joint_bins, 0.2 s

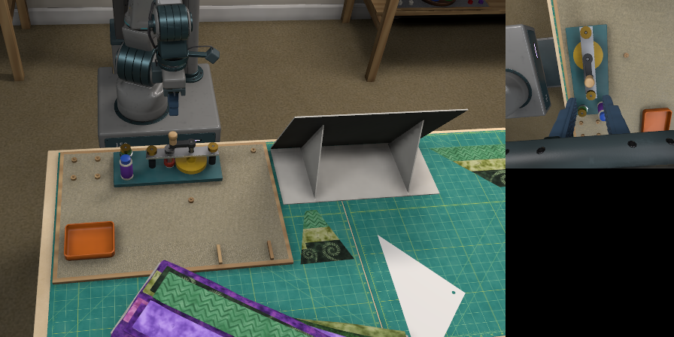R joints 24 -13 30 112 6 79 -86, 372 65 237, 0 0 -100, 100 0 0, 34. Torso joints 459. Base. Camera 1443 -17 1223, -65 18 -74, 16 98 9

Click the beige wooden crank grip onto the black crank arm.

done
